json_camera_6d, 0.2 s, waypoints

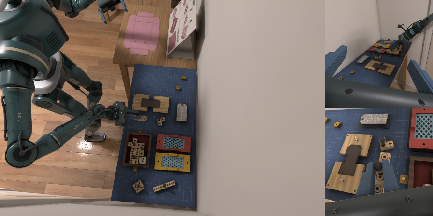R -129 37 968, 72 10 68, 25 88 -40, 14. L -238 -471 965, 41 86 -30, -88 46 11, 110. Base. Camera 1016, 5 -43 -90
{"right": {"position": [-0.129, 0.037, 0.968], "rotation": [0.642, -0.461, -0.613, 0.254, 0.882, -0.397], "gripper": 0.014}, "left": {"position": [-0.238, -0.471, 0.965], "rotation": [-0.232, -0.224, -0.947, -0.881, 0.460, 0.107], "gripper": 0.110}, "base": [0.000, 0.000, 0.000]}

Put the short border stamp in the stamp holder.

{"right": {"position": [-0.133, 0.052, 0.956], "rotation": [0.661, -0.363, -0.657, 0.082, 0.905, -0.418], "gripper": 0.010}, "left": {"position": [-0.238, -0.471, 0.965], "rotation": [-0.232, -0.223, -0.947, -0.881, 0.460, 0.107], "gripper": 0.110}, "base": [0.000, 0.000, 0.000]}
